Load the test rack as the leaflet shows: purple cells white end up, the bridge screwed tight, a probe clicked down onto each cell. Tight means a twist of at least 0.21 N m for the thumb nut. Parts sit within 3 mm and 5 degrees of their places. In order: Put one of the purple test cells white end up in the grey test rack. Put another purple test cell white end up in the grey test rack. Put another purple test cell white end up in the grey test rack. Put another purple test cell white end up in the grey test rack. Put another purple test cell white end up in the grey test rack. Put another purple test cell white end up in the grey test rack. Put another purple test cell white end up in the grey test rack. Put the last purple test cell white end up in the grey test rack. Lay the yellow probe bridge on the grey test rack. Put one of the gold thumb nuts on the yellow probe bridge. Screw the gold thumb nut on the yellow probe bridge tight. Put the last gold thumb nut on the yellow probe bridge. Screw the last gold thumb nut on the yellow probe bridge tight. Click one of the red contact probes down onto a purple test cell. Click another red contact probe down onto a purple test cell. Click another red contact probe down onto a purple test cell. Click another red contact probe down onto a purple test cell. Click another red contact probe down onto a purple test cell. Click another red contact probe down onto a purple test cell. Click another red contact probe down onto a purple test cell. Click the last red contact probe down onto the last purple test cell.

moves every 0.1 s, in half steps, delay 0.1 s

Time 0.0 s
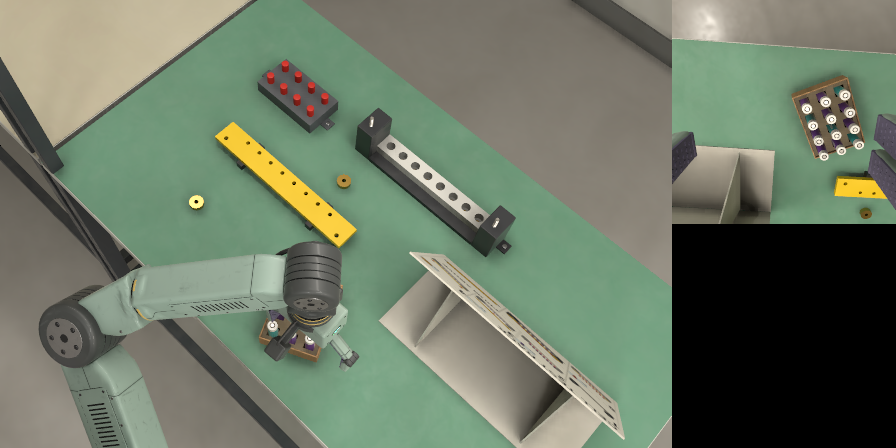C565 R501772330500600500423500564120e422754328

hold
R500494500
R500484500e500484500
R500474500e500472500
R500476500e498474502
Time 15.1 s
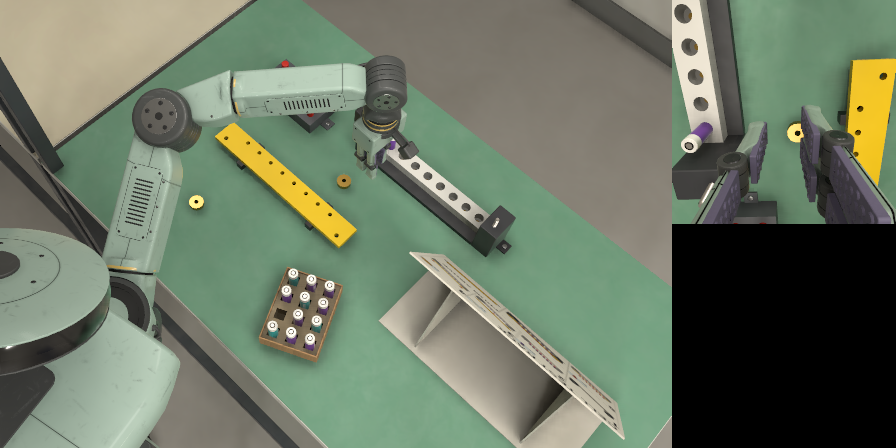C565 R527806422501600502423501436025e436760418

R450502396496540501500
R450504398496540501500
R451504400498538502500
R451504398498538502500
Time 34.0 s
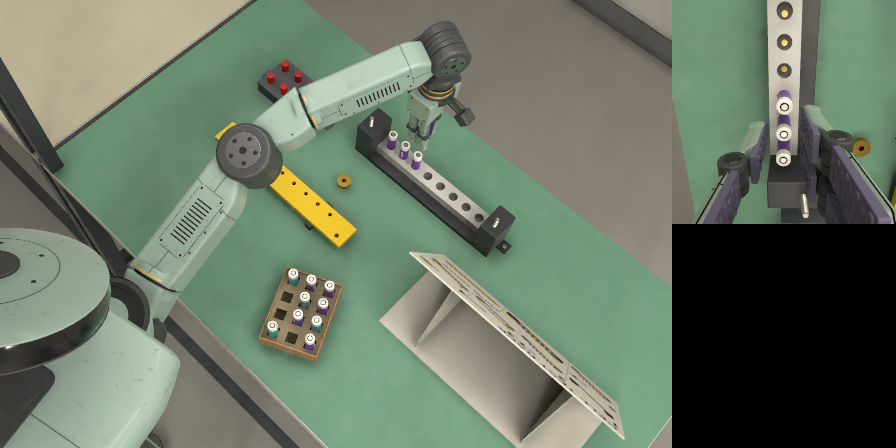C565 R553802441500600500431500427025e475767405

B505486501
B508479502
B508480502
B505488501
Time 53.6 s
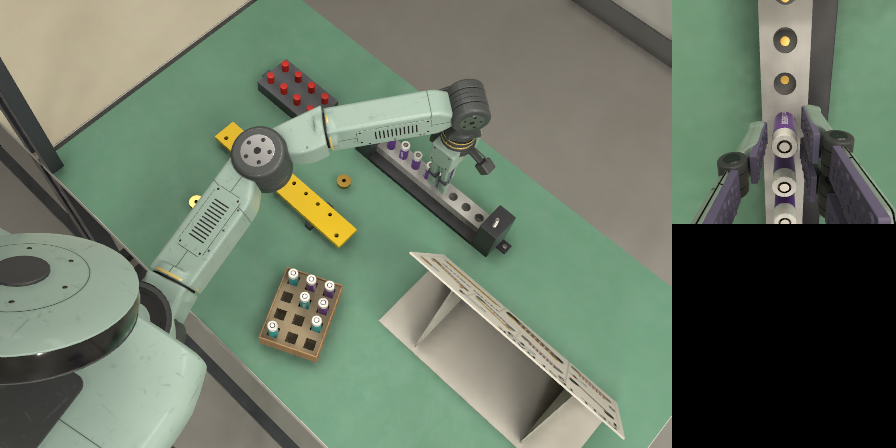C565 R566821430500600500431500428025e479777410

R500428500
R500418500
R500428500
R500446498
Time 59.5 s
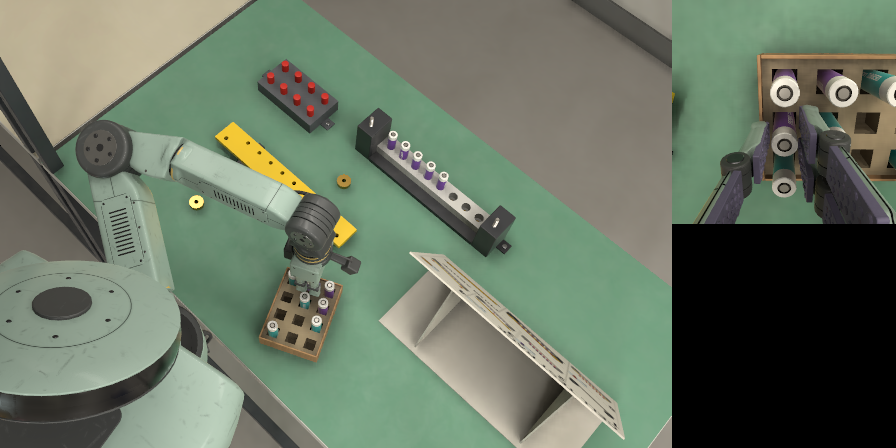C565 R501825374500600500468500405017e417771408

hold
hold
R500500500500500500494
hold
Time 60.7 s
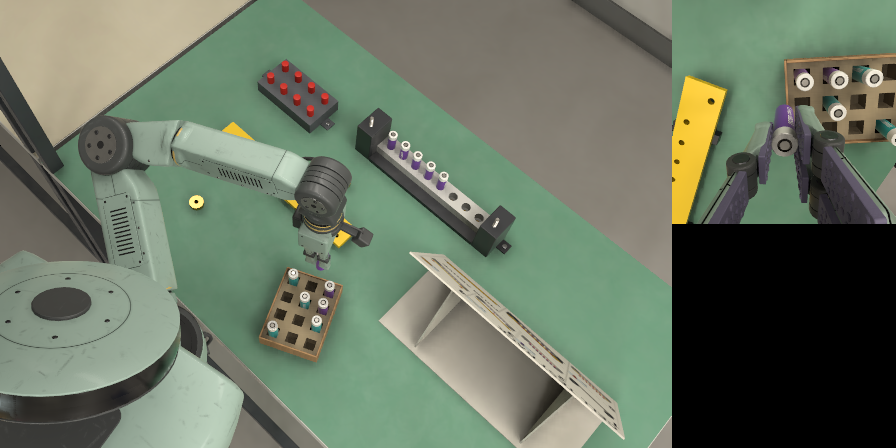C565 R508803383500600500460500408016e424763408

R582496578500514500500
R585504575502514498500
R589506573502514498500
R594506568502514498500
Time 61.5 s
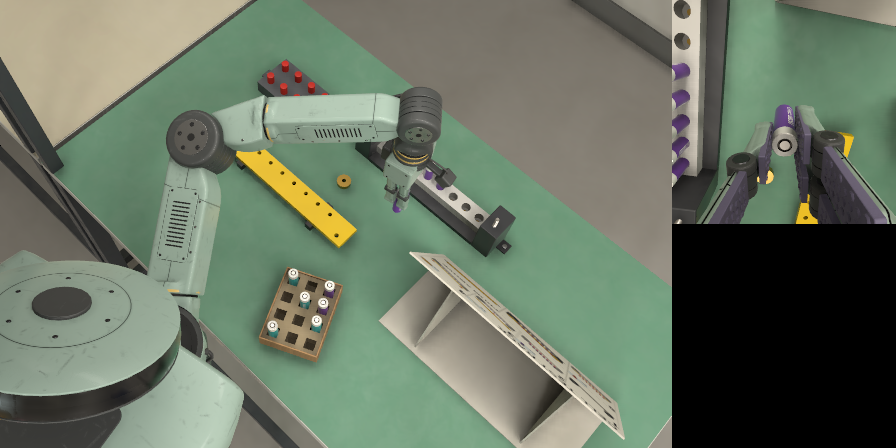C565 R547803412499600499442499419016e460766410

R603508548502514498500
R601520545502514498500
R592536541504512499500
R563552529505510497500
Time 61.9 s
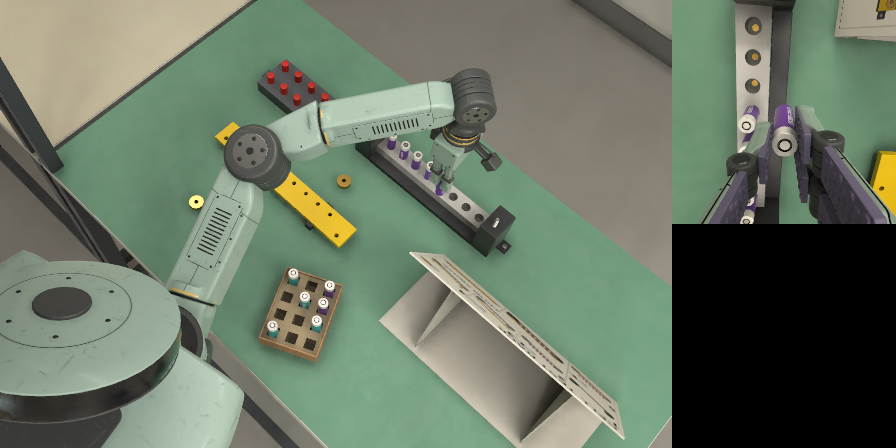C565 R567807422499600499434498425016e483770403

R534556515503508496500
R511538506
R504516503
R500504500500502500500
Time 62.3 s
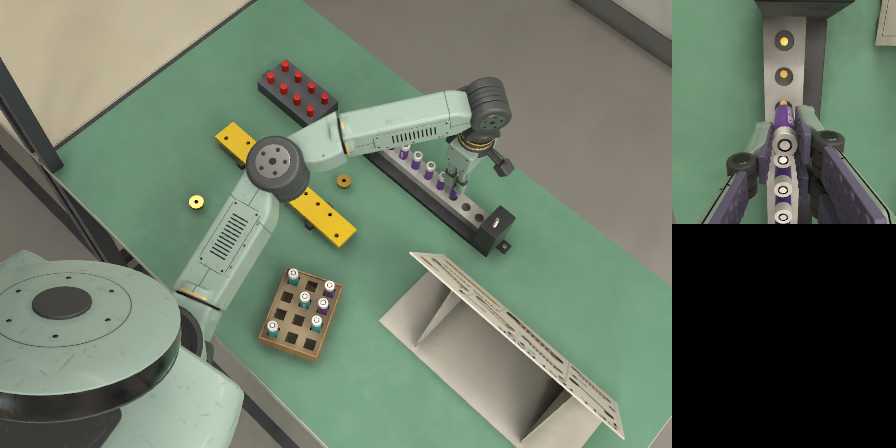C565 R572815424500600500431500427016e486774403

hold
hold
R500510500
R500520500
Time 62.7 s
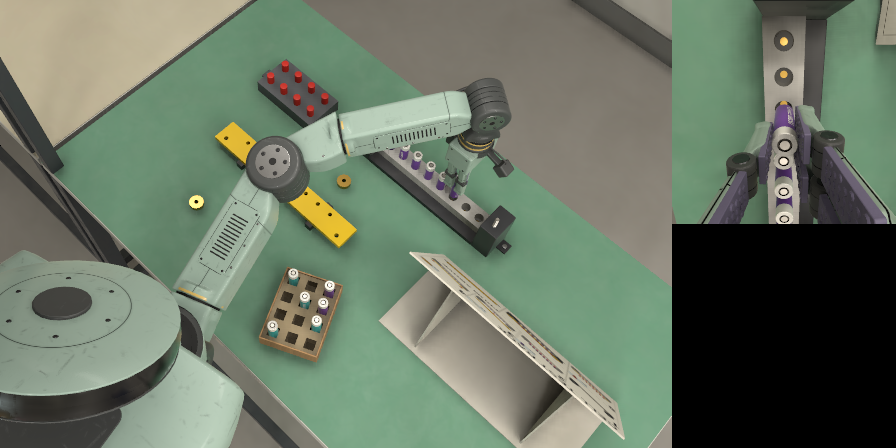C565 R572816424500600500431500428016e486774403

R500526502
R500524500
R500524500
R500522500
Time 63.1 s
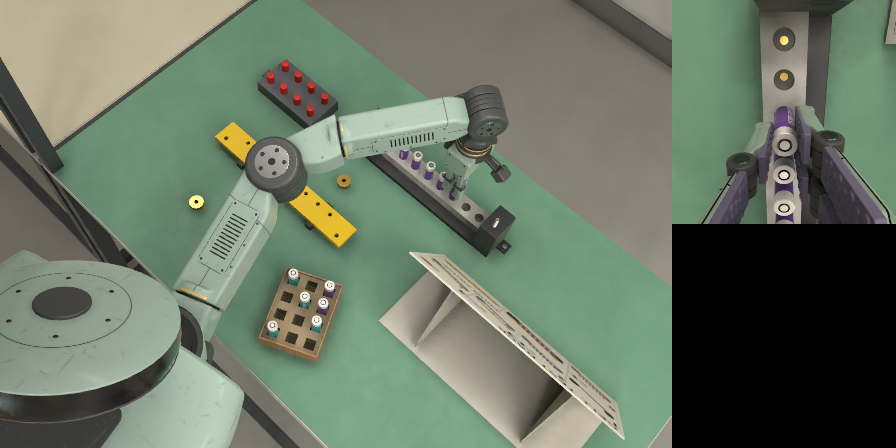C565 R572821424500600500431500428016e485777404

R500516500
hold
hold
R502502500500500500510
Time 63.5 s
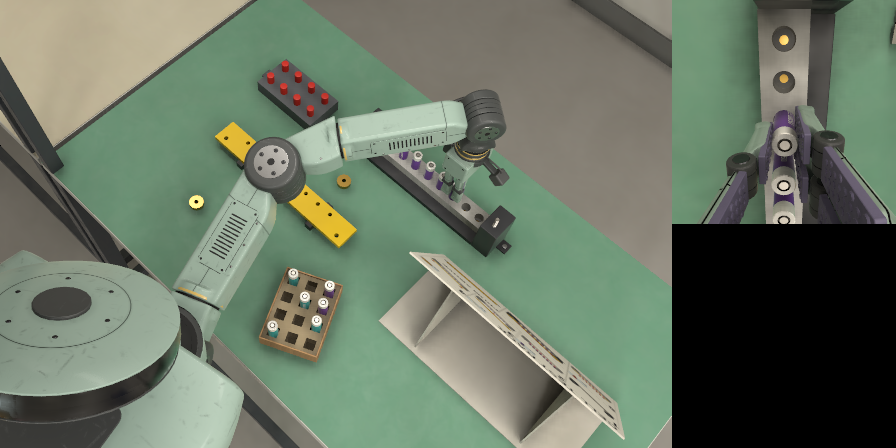C565 R572823424500600500431500428016e485778405

R502502500500500500509
hold
hold
hold
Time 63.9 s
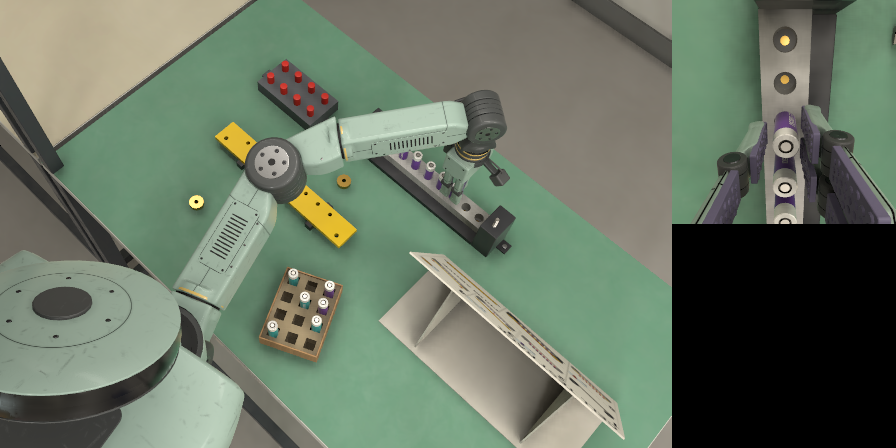C565 R572823424500600500431500428025e485778405

hold
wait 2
R500472500
R496444499500498500500
R482426490500494500500
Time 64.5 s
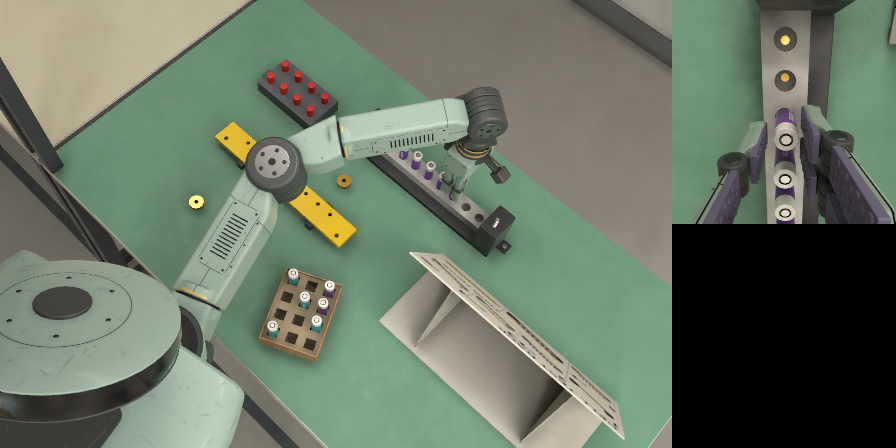C565 R572817424500600500431500427025e486775404

R461426482500490500500
R437446471500490500500
R416472460500488502500
R407490456500488502500
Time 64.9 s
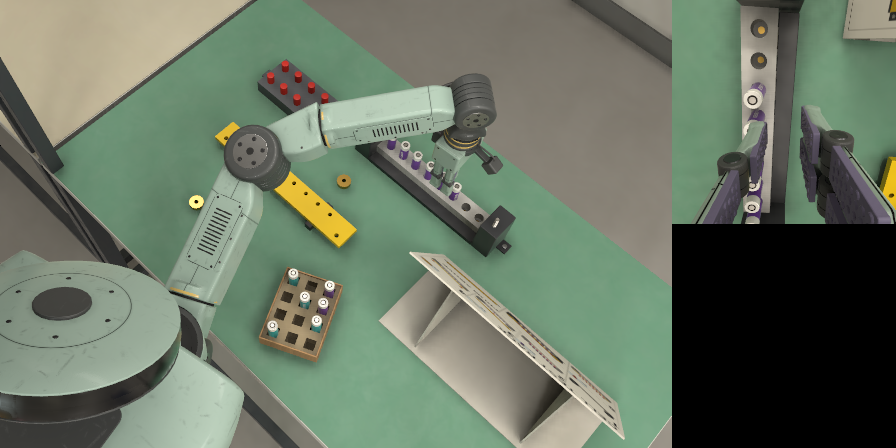C565 R559806418500600501437501422025e472768407

R407496454498488502500e405498525
R405500454498488502500e410502520
R407500454498488502500e411502514
R406500450498488502500
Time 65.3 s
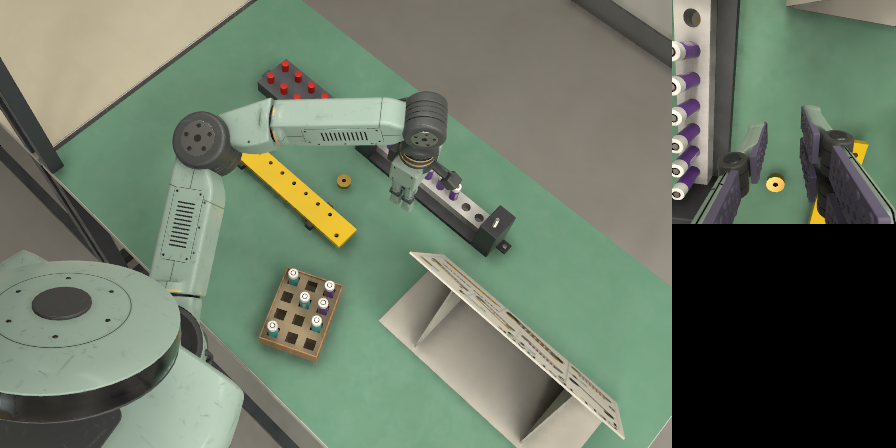C565 R539805408500600501444501417025e452767411

R411500447498488502500
R414500440498488502500
R421500435498488502500
R427500426498488502500
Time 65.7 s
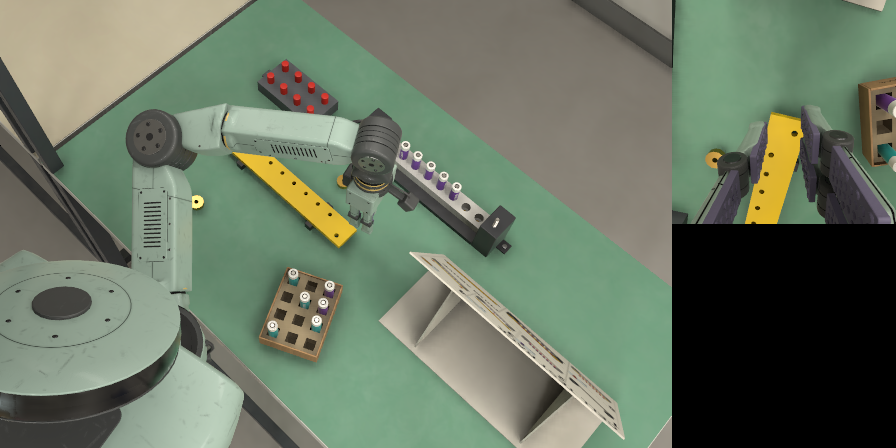C565 R521805395501600501452501412025e435766411

R435500417498488502500
R447498410498486502500
R456502405498486502500
R468516408498488502500
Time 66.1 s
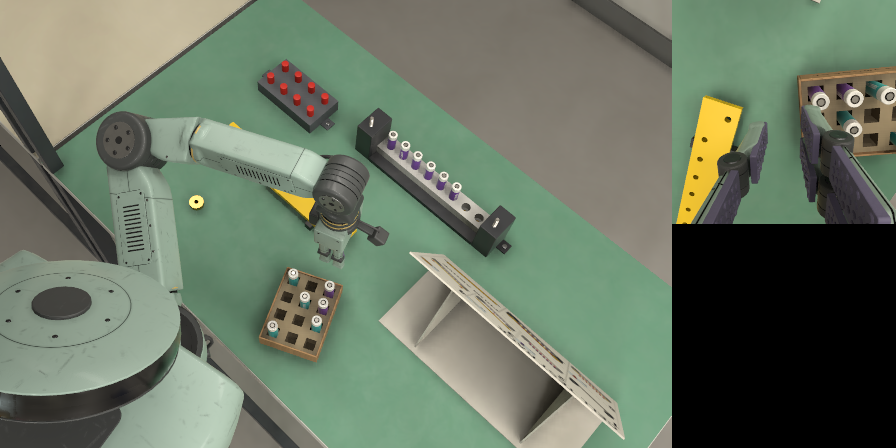C565 R510805376501600501461502408025e427762408

R475534413498488502500
R485546442496490501500
R495550473496494501500
R500536490
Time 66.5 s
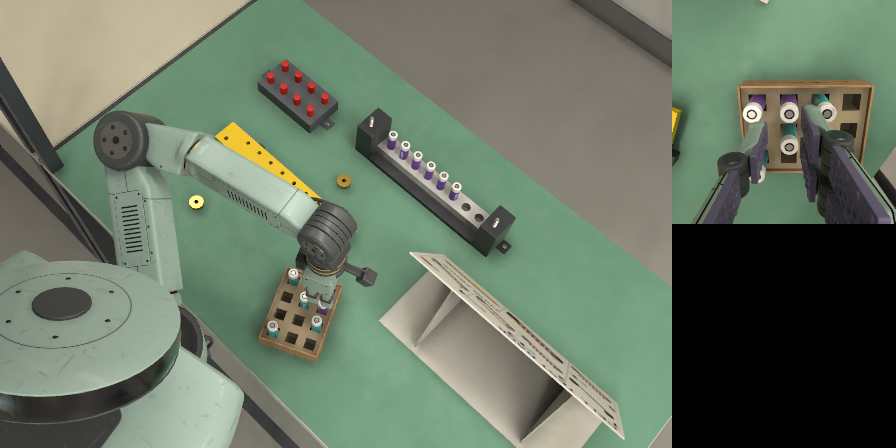C565 R506814363500600501467500406025e428761408

R499516496
hold
hold
hold
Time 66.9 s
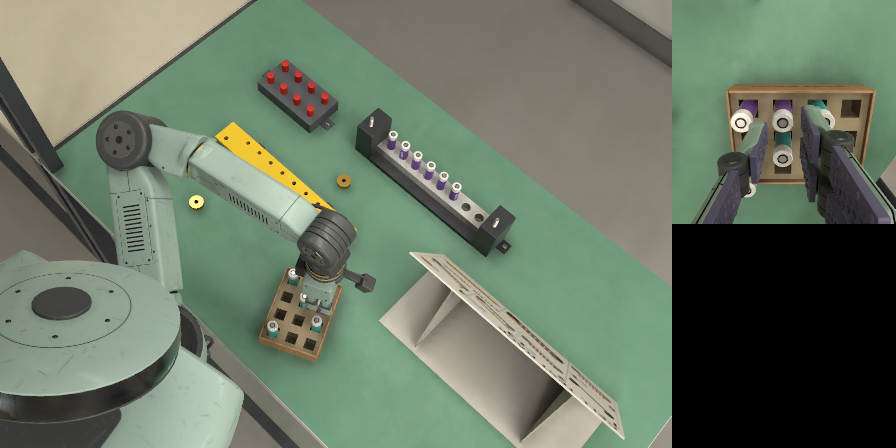C565 R506816363500600500467500406025e428762408

R502518500
R504538503
R502544502
R500538500
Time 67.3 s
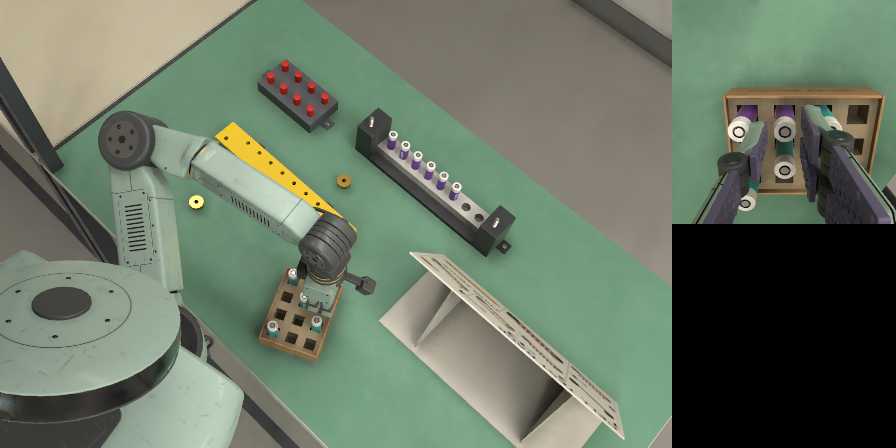C565 R507822363500600500467499405025e429764409

R500520498
R500506498
R500500500
hold
R500500500500500500487
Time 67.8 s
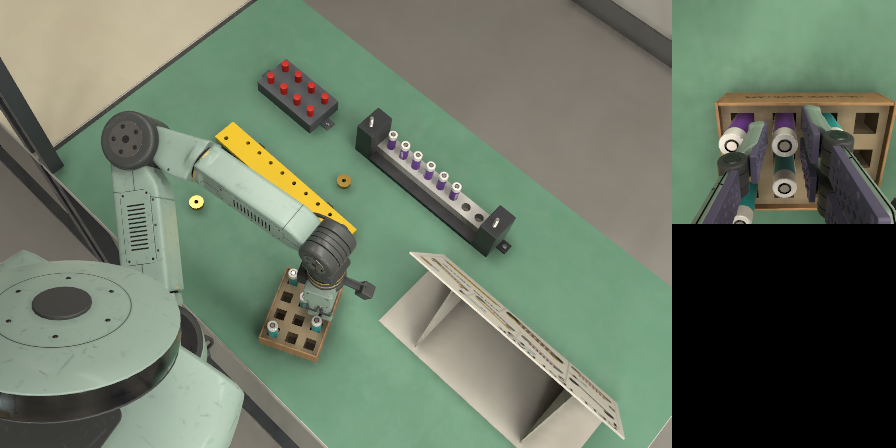C565 R507825363500600500467500405025e429765409

hold
hold
hold
hold
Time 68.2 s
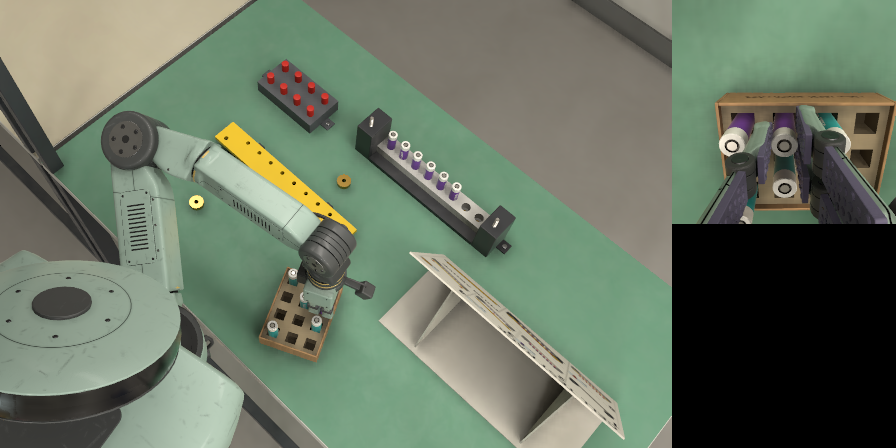C565 R507825363500600500467500405017e429765409

hold
R500500500500500500494
hold
hold
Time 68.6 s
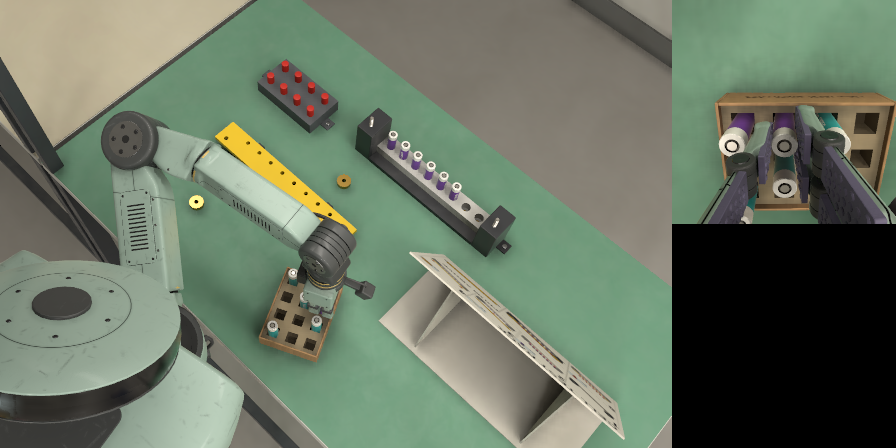C565 R507825363500600500467500405016e429765409

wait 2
R500470500
R500438502
R501414506500506500500
R505404515500514500500
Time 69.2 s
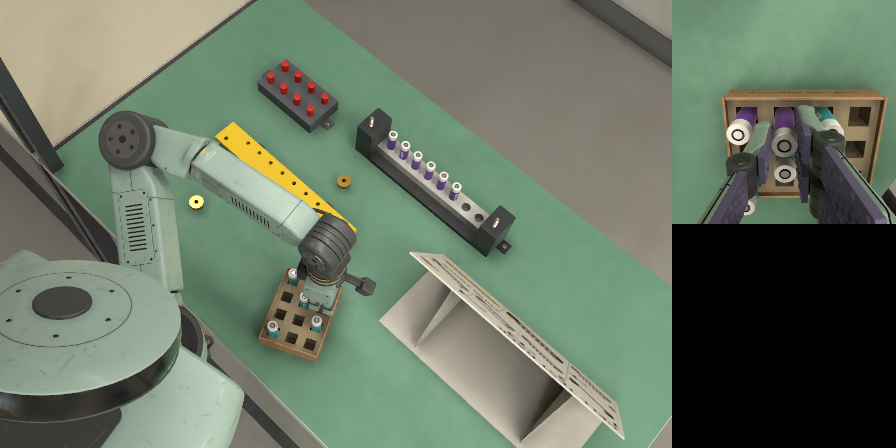C565 R507816363500600500467500406016e428761408

R513408535500518500500
R520420559500520502500
R528450583500520502500
R536480595502520500500
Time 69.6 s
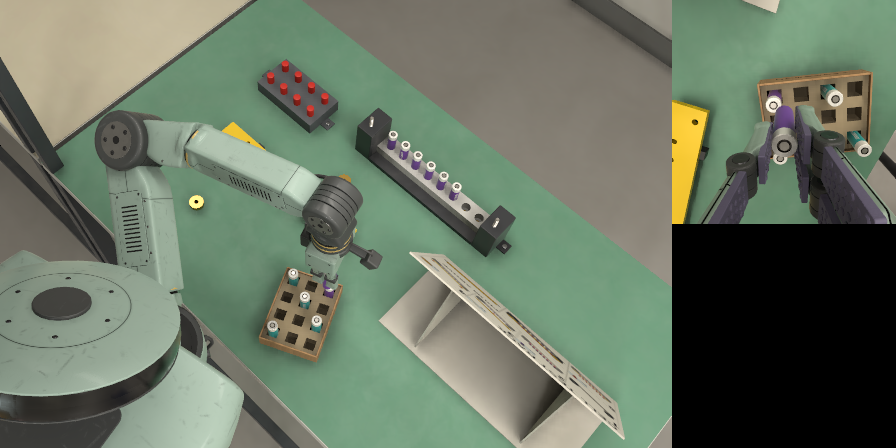C565 R510798373500600499454499411016e430761408

R545498599502520498500
R554506597502520498500
R568510585502520500500
R581510574502520500500e565498503
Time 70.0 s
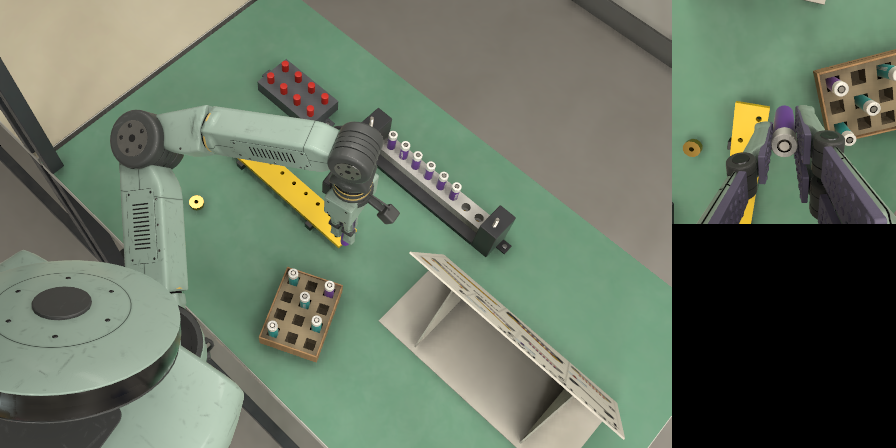C565 R519797393500600499442499419016e438766411

R592510558502520498500e571480492
R599508545503520496500
R607508534502520498500
R611510525502520498500
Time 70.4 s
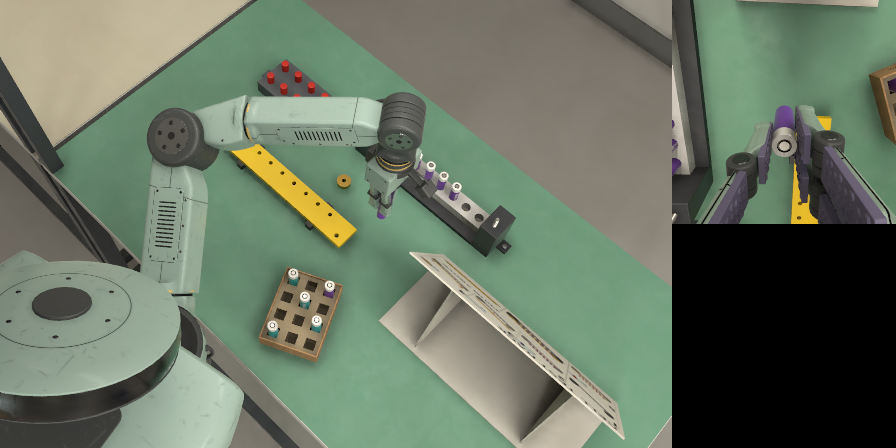C565 R539799405500600499430499428016e456764410

R611510517502520498500
R611510515502520498500
R611510515502520498500
R609514514503520496500
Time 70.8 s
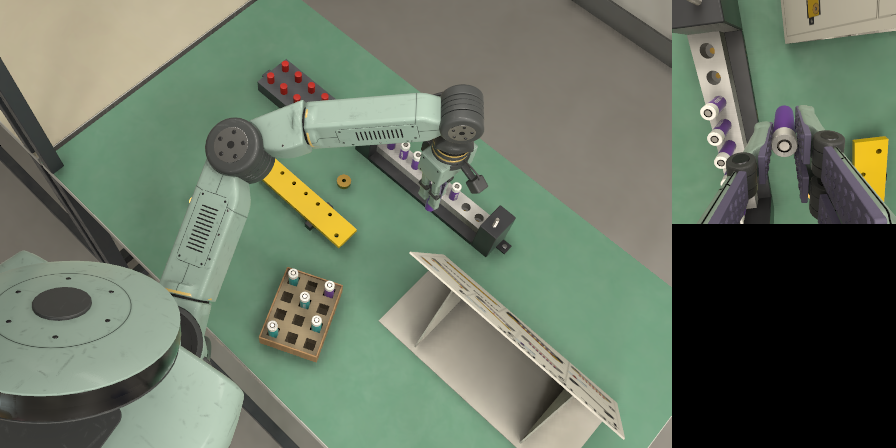C565 R563800409499600499420498439016e480766403

R602532513503520496500
R590550510504518499500
R560562508502514498500
R528562504502510498500
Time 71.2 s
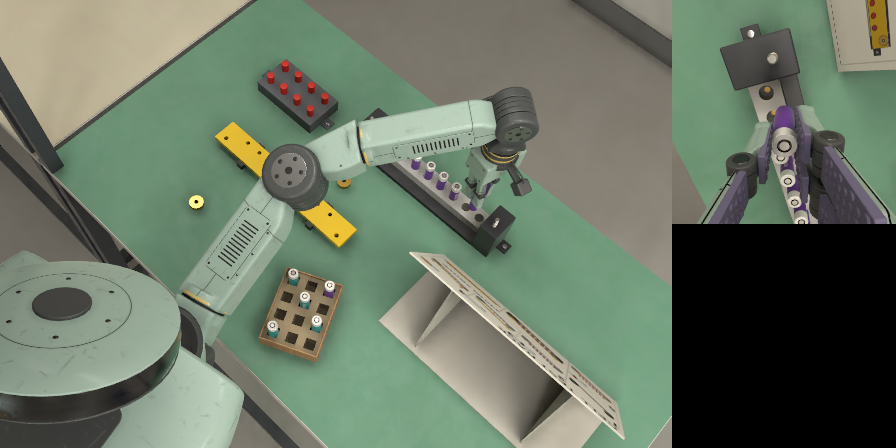C565 R583808412499600499413499451016e499771394

R505540503
R502518500
hold
hold
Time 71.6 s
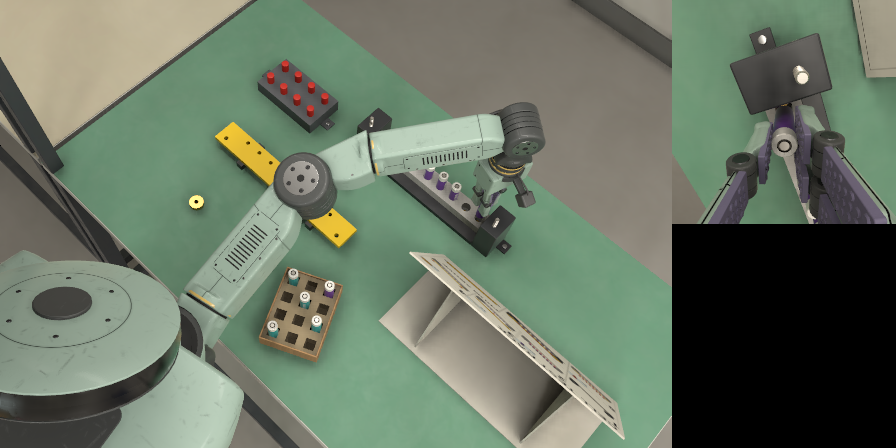C565 R584815412500600500411500454016e498774395

hold
R498512500
R498522500
R500524500
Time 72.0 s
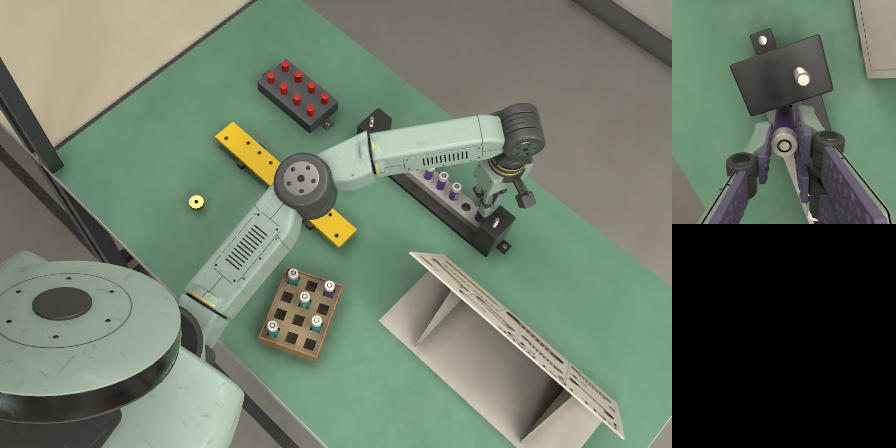C565 R584817412500600500411500454016e497775396

R502522500
R500524500
R500526500
R500518500
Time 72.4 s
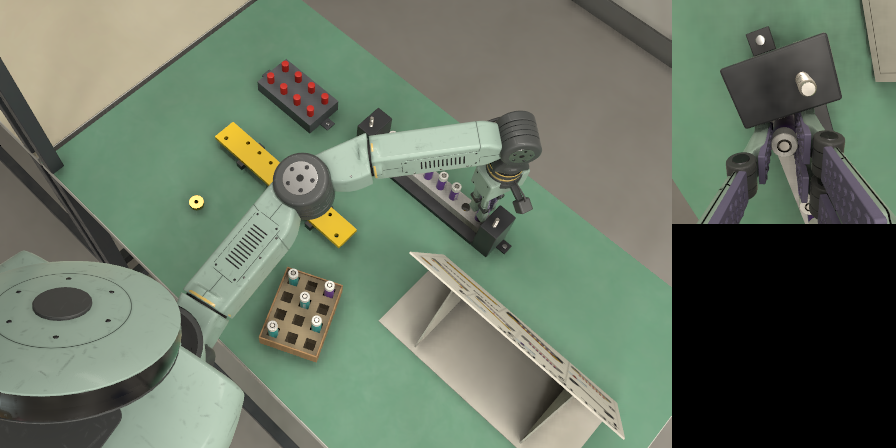C565 R584822412500600500411500453016e497777397

hold
hold
R500502500500502500510
R500502500500502500509
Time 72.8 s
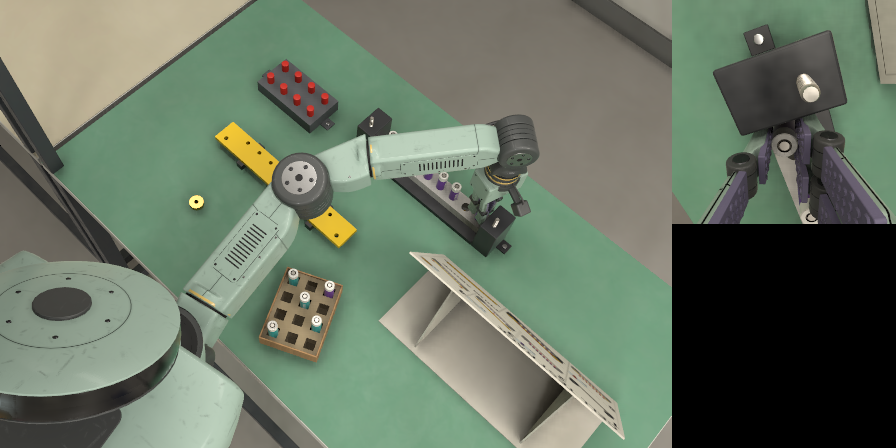C565 R584823412500600500411500454016e497778397

hold
hold
hold
hold
R500468500
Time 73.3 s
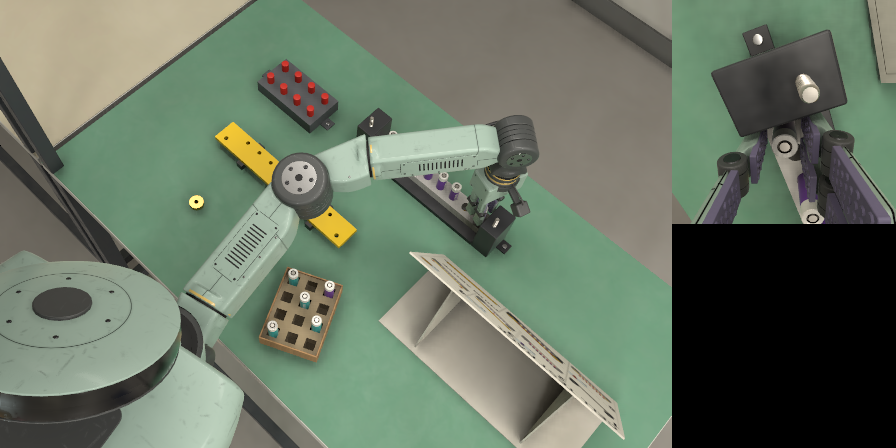C565 R584823412500600500411500454026e497778398

R496438499500498500500
R482420496500492500500
R460428496500486500500
R430454492500482500500
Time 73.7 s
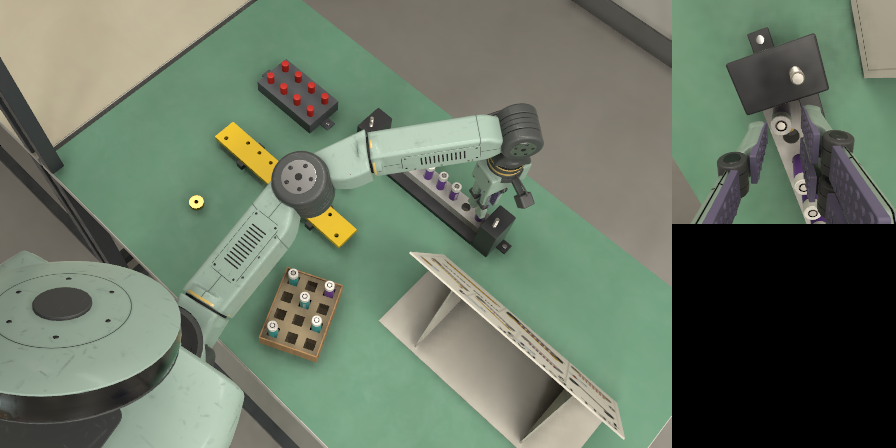C565 R582811411500600500413500451025e494770397

R404484491500478500500
R390500488498474500500
R386506487498474502500
R385508485498474502500
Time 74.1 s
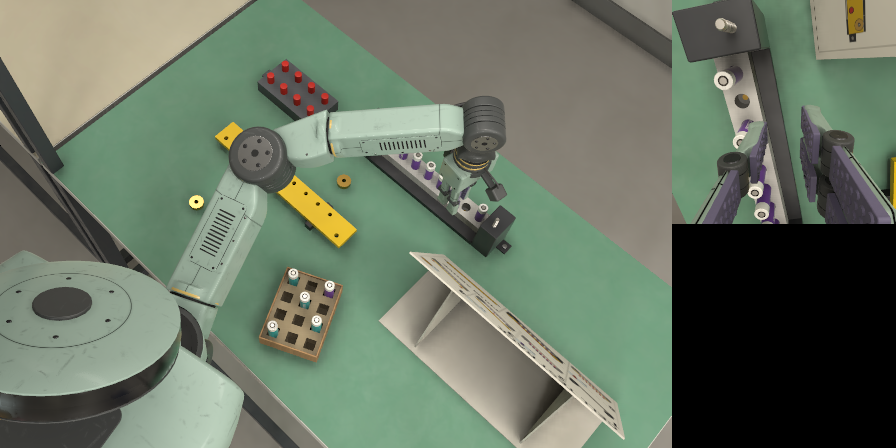C565 R562807409501600501422501437026e470768408

R386508481498474502500
R387508473498474502500
R389508463497472504500
R398508449497474504500
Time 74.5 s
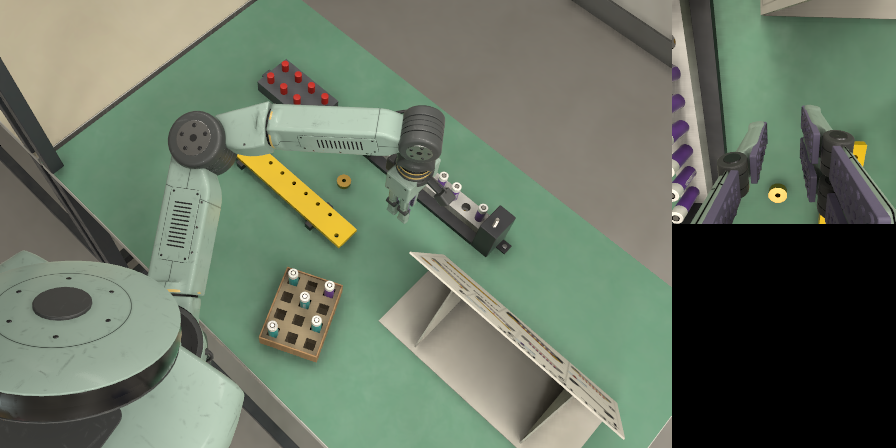C565 R538809404501600501436501423026e447767411

R407508436498474502500
R416508423498474502500
R426508415498474502500
R440508412498476502500
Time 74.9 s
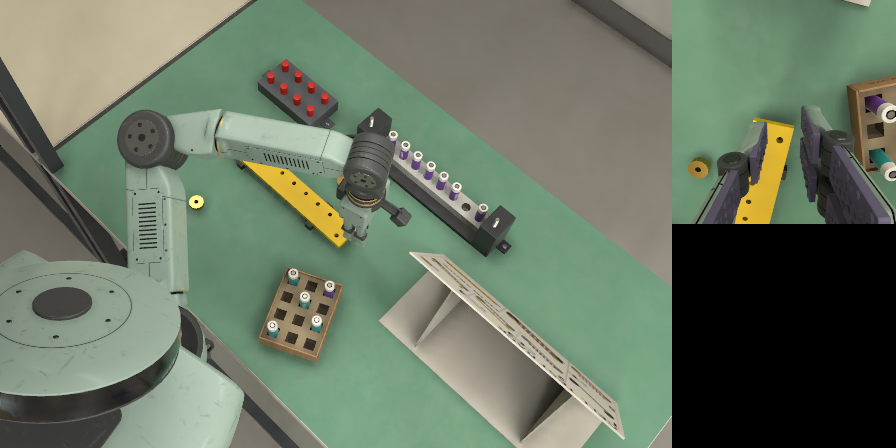C565 R519810389501600501452501412026e430764409

R454512417498478502500
R467522432498482502500
R478530457498486502500
R489524475
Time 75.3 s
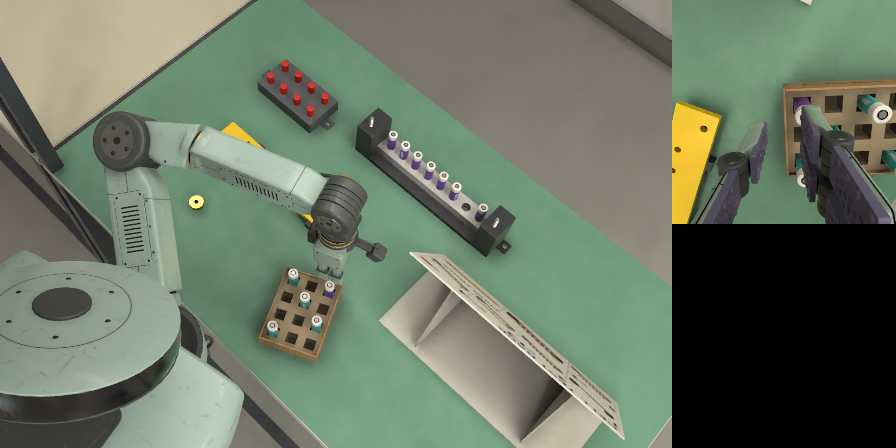C565 R510814373500600501465501406026e426761407

R498510491
hold
hold
hold
